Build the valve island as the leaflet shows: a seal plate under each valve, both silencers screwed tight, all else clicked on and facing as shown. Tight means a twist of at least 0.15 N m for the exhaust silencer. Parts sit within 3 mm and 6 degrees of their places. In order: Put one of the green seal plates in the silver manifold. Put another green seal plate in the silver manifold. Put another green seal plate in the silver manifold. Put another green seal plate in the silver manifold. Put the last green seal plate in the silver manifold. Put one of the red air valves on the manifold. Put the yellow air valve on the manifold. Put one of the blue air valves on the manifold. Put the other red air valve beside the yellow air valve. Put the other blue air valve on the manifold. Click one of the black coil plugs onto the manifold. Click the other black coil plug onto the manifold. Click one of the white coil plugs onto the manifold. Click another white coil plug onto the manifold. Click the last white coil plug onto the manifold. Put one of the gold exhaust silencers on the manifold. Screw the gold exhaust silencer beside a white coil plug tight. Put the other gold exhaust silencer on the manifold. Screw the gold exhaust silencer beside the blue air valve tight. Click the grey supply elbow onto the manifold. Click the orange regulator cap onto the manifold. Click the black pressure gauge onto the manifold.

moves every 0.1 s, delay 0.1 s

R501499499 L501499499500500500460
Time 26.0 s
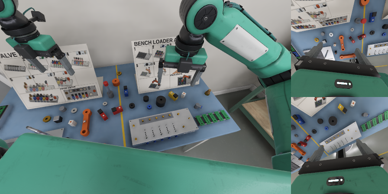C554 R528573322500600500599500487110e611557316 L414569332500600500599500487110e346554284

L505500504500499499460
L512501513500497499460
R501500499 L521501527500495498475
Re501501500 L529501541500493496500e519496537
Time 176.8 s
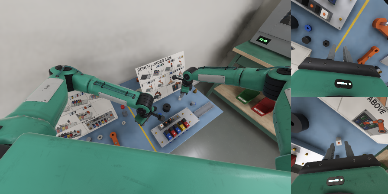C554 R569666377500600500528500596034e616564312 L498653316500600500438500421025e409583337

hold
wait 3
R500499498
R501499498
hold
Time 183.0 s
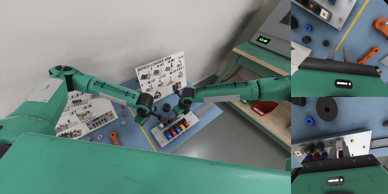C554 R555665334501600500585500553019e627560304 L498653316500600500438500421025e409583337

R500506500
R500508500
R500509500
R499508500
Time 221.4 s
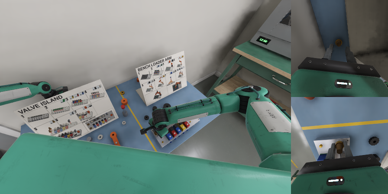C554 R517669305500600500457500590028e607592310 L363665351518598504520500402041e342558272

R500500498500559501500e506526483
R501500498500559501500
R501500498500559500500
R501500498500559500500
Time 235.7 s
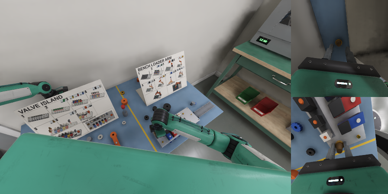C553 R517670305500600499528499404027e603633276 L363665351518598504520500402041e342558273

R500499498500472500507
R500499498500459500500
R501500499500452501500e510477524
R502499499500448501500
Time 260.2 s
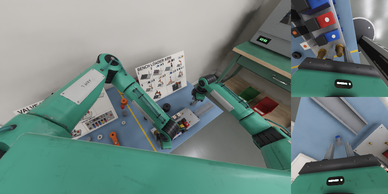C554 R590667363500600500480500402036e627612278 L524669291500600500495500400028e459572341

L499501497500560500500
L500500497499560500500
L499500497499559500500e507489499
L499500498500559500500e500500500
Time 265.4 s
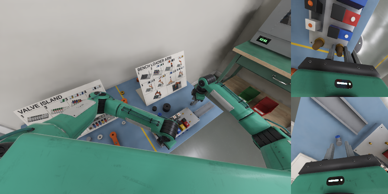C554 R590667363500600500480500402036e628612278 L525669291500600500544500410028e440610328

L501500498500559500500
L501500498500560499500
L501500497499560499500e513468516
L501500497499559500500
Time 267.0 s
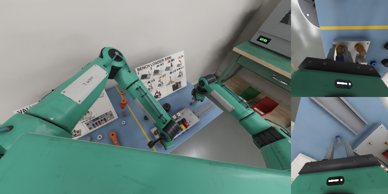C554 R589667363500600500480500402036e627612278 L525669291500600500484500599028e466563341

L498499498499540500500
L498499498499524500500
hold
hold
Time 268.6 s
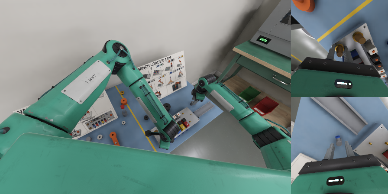C554 R589667363500600500480500402036e627612278 L525669291500600500523500597028e469559340

L498499499500484500507
L498499499500469500500
L498499499500455500500
L499499499500446500500
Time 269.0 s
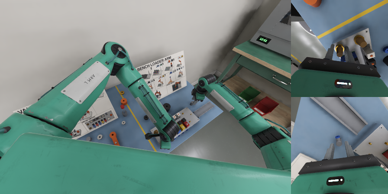C554 R589667363500600500480500402036e627612278 L524669291500600500491500600035e465563341

L499500499500443500500
L499500499500442500500
L499499499500442500500
L499499499501442500500
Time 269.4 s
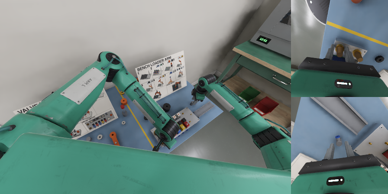C554 R589667363500600500480500402036e627612278 L524669291500600499426500568035e459572342

L499500499501442500500
L499500500500442500500e485524496
L499500499500443500500
L499500500501443500500
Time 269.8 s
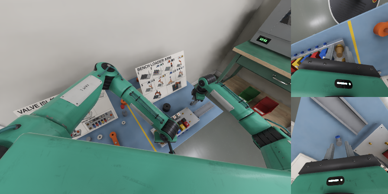C554 R589667363500600500480500402036e627612278 L525669291500600499403500478035e451585340

L499500499500442500500
L499499499500442500500
L499499499500442500500
L499500499501442500500
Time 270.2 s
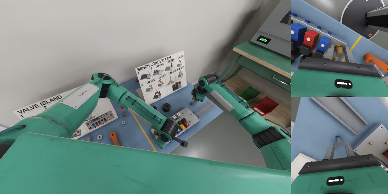C554 R589667363500600500480500402036e627612278 L525669291500600500453500412035e444598335

L499500499501442500500e489527486
L499499499500443500500
L499499499500443500500
L499500499500442500500
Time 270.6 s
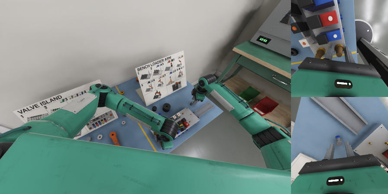C554 R589667363500600500480500402036e627612278 L524669291500600500536500407035e440611328

L499500499501442500500e492528479
L499500499501442500500
L500500499500442500500
L499500499500444500500e494527475
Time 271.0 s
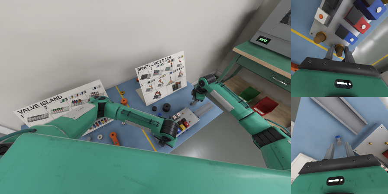C554 R589667363500600500480500402036e627612278 L525669291500600500594500466035e436624318

L499499499501451500500
L499499499501463500483
L499499499500493499500
L499499499500523499500
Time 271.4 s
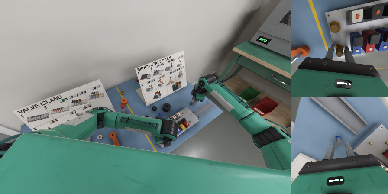C554 R589667363500600500480500402036e627612278 L525669291499600500596501528028e435630311

L499499499500544500500e503476526
L500499499501554500500
L500499499500558499500
L500499500500559500500e507468527
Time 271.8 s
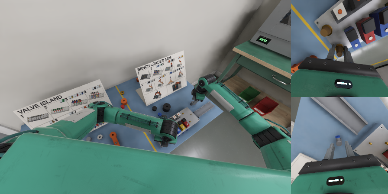C554 R590667363500600500480500402036e627612278 L525669291500600500593500463028e437620321

L500499500500559500500
L500499499500558499500
L500499499500558499500e510469520
L501499499500559500500
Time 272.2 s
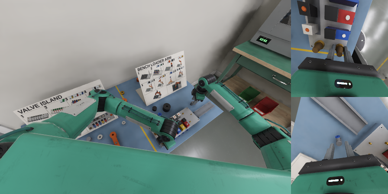C554 R590667363500600500480500402036e627612278 L524669291500600500533500406028e441607331

L501499499500559500500
L501499499500558499500
L501499498500558499500e513469513
L501499498500559499500
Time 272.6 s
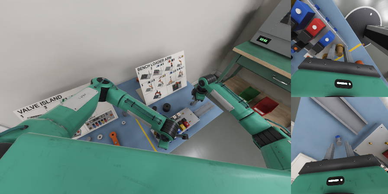C554 R590667363500600500480500402036e628611278 L524669292500600500450500413028e447594337

L500499498500559500500
L500499497500558500500
L500499497499558500500
L500499497499559500500
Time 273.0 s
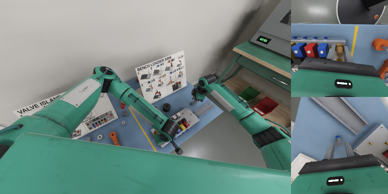C554 R589667363500600500480500402036e627612278 L524669292500600500402500482028e453582340

L500499497499559500500
L499499497500558500500e518470503
L499499497500558500500
L499499497500559500500
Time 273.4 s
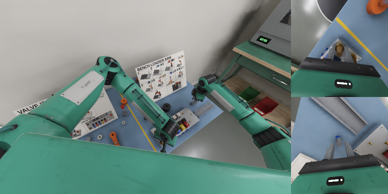C554 R589667363500600500480500402036e627612278 L525670292500600500422500563028e461570341

L499499498499559500500
L498499498499557500500
L498499498500550500500
L498499498500540500500
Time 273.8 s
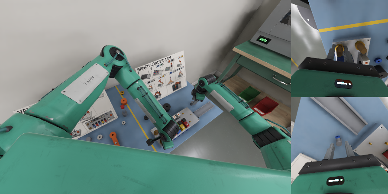C554 R589667363500600500480500402036e627612278 L525670291500600500495500600028e467561341

L498499498500523500500
L498499499500508500500
hold
hold
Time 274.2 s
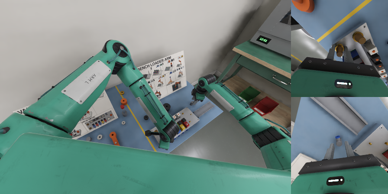C554 R589667363500600500480500402036e627612278 L524670291500600500524500597028e469559340

L499499499500484500514
L499499499500466500506
L499499499500453500500
L499500499500446500500
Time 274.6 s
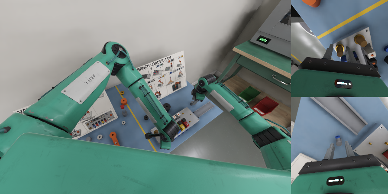C554 R589667363500600500480500402036e627612278 L525670291500600500492500600034e465563341

L499500499500443500500
L500499499500442500500
L500499499500442500500
L499500499501442500500e485522499
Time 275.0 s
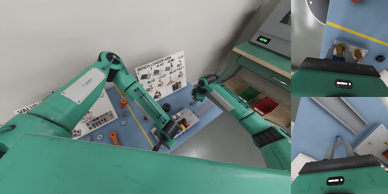C554 R589667363500600500480500402036e627612278 L525669291500600499427500569034e460572341

L498500499501442500500
L499499499500442500500
L499499499500442500500
L499500500500442500500
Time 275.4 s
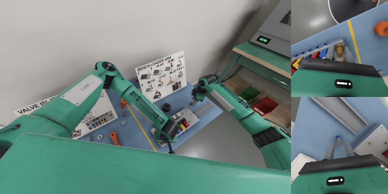C554 R589667363500600500480500402036e627612278 L525669291500600499401500490034e453582340

L499500499500442500500
L499500499501441500500
L500499498501442500500e488527489
L499500499500442500500
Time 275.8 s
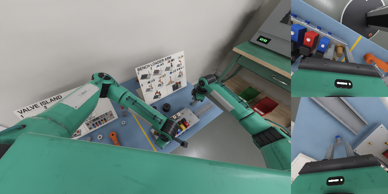C554 R589667363500600500480500402036e627612278 L525669291500600500453500412034e445598335

L499500499500442500500
L499500499500442500500e489529485
L499500499500442500500
L499500499500442500500
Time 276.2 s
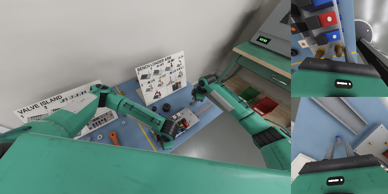C554 R589667363500600500480500402036e627612278 L525669291500600500536500407034e440610329

L499500499501442500500
L499499499501442500500e492527478
L499499499500442500500
L499499499500444500500
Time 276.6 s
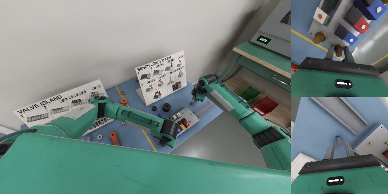C554 R589667363500600500480500402036e627612278 L525669291500600500594500466034e437623319

L498500499500451500500e496523476
L499500499501463500484
L499500500501492500500
L500500499500523499500
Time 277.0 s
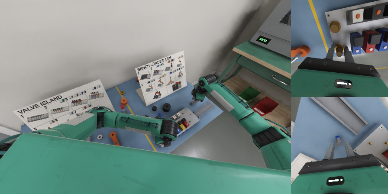C554 R590667363500600500480500402036e627612278 L525670291499600500596501528028e436630311

L500500499500545499500e503476525
L500500499500555500500
L500500500500558500500
L500500500500559500500e507469526
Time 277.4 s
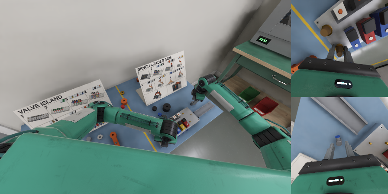C554 R590667363500600500480500402036e627612278 L525670291500600500593500464028e438619322

L500500500500559499500
L500500499500559499500
L500500499500560500500e511468521
L500500499500560500500
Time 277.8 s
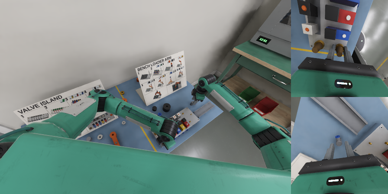C554 R590667363500600500480500402036e627612278 L524670291500600500534500406028e441606331

L501500498500559499500
L501500498500559499500
L501500498500559500500e514468514
L501500498500559500500
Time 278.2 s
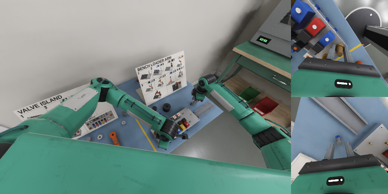C554 R590667363500600500480500402036e628612278 L525670292500600500460500408028e445597335

L500499497500559500500
L500499497500559500500
L500499497499560500500
L500499497499560500500e518470505
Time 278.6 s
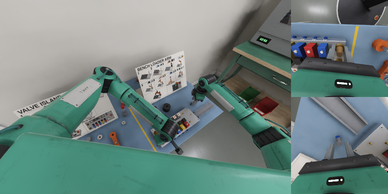C554 R590667363500600500480500402036e627612278 L524670292500600500402500481028e453582340

L500499497499559500500
L500499496500559500500
L499499497500559500500
L499499497499559500500
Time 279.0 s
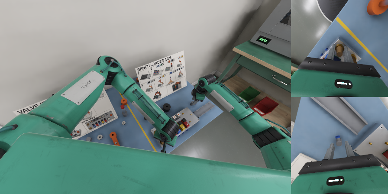C554 R590667363500600500480500402036e627612278 L525670291500600500422500562028e461571341

L499499497499560500500
L499499497500558500500
L499499497500551500500
L499499498499541500500
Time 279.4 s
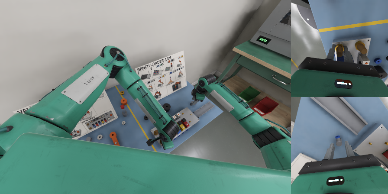C554 R589667363500600500480500402036e627612278 L525670291500600500494500600028e468561340

L499499498499524500500
hold
hold
hold
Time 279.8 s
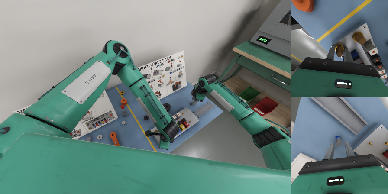C554 R589667363500600500480500402036e627612278 L525670291500600500523500597028e469559340

L499499498500485500515
L498499498500467500506
L498499499500454500500e486517503
L499499500500446500500
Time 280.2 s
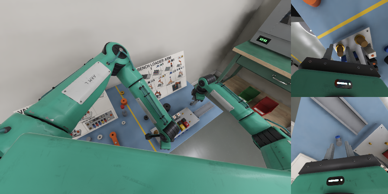C554 R589667363500600500480500402036e627612278 L524670291500600500492500600034e466563341

L499499499500443500500
L499499499500442500500
L499500499500442500500
L499500500500442500500
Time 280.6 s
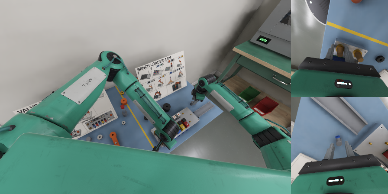C554 R589667363500600500480500402036e627612278 L525670291500600499420500560034e458574341

L499500500500442500500e484523498
L499500499501442500500
L499500499501442500500
L499499499500443500500
